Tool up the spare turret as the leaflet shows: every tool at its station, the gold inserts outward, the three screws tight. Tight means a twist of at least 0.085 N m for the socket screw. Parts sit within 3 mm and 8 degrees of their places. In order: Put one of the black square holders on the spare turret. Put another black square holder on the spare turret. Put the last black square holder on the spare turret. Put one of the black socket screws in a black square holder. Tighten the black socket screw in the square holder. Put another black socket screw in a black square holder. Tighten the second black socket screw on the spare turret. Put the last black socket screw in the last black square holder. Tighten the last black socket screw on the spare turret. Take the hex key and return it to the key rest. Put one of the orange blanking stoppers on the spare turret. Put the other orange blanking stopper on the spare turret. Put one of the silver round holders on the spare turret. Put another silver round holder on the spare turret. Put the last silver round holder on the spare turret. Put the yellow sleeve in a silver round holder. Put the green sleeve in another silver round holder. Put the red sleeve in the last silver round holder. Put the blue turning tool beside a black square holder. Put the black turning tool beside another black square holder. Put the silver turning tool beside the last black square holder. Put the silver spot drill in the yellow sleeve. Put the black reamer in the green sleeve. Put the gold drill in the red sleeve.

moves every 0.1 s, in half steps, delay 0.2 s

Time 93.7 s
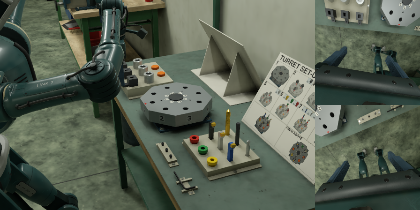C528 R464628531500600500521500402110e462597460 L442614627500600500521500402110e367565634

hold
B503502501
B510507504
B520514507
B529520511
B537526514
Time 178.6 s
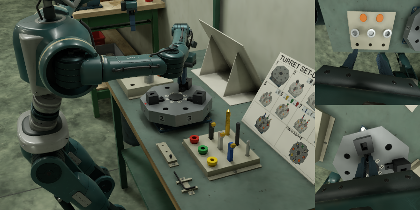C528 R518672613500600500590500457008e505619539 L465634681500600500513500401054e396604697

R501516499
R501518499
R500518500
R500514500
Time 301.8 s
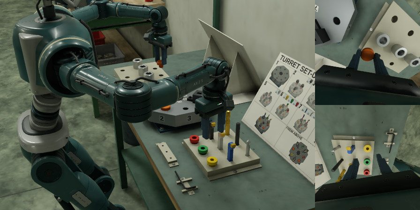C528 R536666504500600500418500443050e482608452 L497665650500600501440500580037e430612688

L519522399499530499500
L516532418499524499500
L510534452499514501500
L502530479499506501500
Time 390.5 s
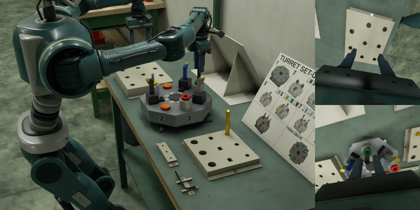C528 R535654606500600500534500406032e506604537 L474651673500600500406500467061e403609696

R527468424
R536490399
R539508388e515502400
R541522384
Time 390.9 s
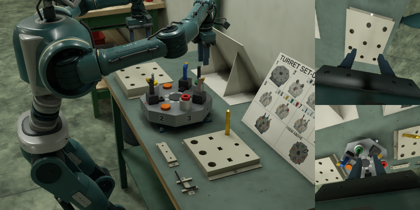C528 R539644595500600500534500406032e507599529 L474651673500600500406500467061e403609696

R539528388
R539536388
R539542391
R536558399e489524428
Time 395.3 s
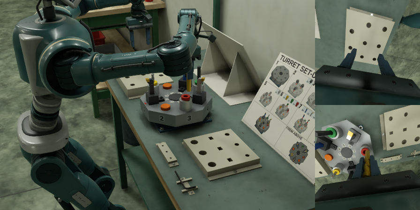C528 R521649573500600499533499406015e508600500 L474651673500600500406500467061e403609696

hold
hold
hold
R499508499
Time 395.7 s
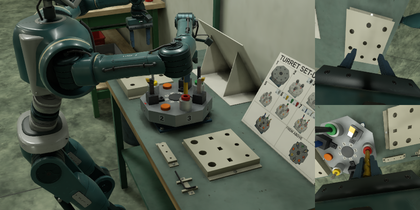C528 R519652575500600500533500406015e509602501 L474651673500600500406500467061e403609696

R499516499
R499522499
R500528500
R500538500
R500542500
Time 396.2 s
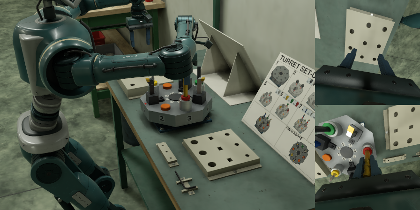C528 R519655575500600500533500406015e509603501 L474651673500600500406500467061e403609696

R500538500
R499528501
R499514501
R499504501
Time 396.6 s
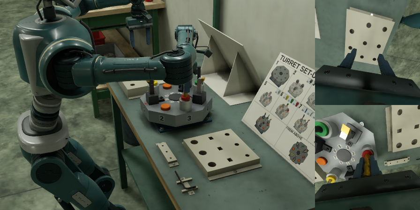C528 R519664575500600500533500406015e509608501 L474651673500600500406500467061e403609696

hold
hold
R500500500
hold
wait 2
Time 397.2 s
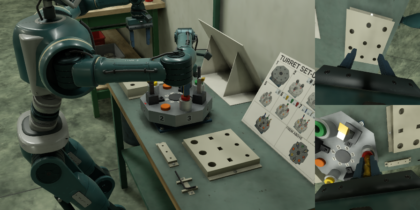C528 R519665575500600500533500406015e509609501 L474651673500600500406500467061e403609696

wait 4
R500500500500500500515
R500500500500500500513
hold
hold
hold
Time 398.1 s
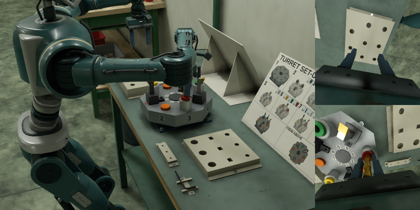C528 R519665575500600500533500406028e509609501 L474651673500600500406500467061e403609696

hold
R500488500
R500472500
R500452500
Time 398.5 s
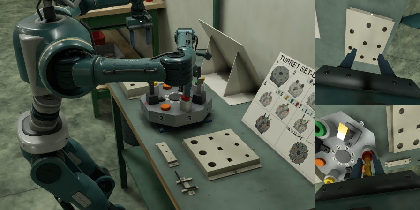C528 R519665575500600500533500406028e509609501 L474651673500600500406500467061e403609696

R500438500
R500432500
R501434499
R503436486
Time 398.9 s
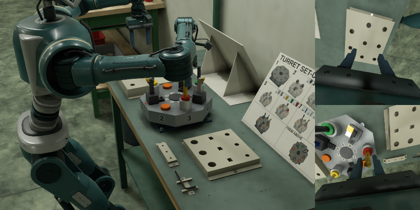C528 R519654575500600500533500406028e509605501 L474651673500600500406500467061e403609696

R504442466
R506468434e484486437
R509496405e477498412
R512520389
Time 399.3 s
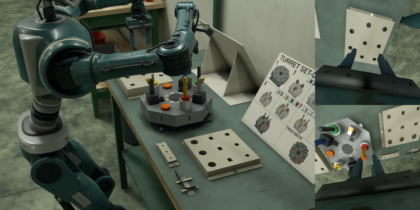C528 R520641570500600500533500406028e508599498 L474651673500600500406500467061e403609696

R513534386
R511540393
R509538411
R506528439
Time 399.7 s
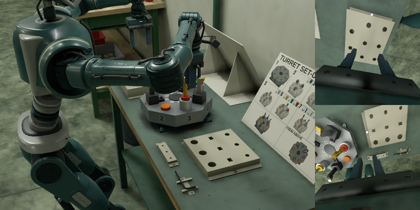C528 R522646546500600500533500406028e501602478 L474651673500600500406500467061e403609696

R504518463
R500508483
R500502494
hold
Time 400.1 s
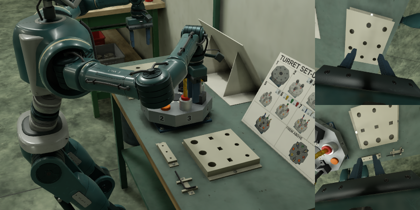C528 R523651534500600500533500406028e495606466 L474651673500600500406500467061e403609696

hold
hold
hold
hold
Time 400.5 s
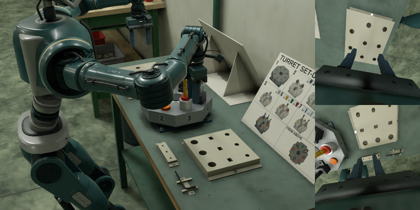C528 R523651534500600500533500406028e494606465 L474651673500600500406500467061e403609696

hold
hold
hold
hold
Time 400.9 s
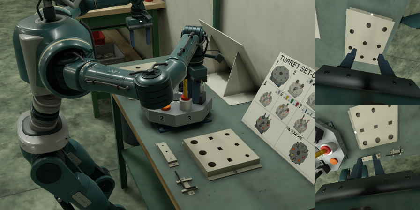C528 R523651534500600500533500406028e494606465 L474651673500600500406500467061e403609696

done
